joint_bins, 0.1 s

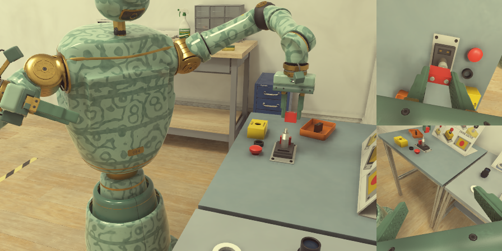R joints 44 58 6 115 -96 105 -87, 451 -267 1099, 24 85 -47, 93 -7 35, 110. L joints -30 126 39 100 -93 93 -52, 505 357 991, 0 1 -100, -83 -56 -1, 33. Torso joints 237. Base. Camera 1137 -410 1345, -78 50 -38, 54 84 -2

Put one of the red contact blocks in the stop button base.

128 128 129 128 128 128 128 255 121 128 127 133 126 118 140 46 128 128 128 128
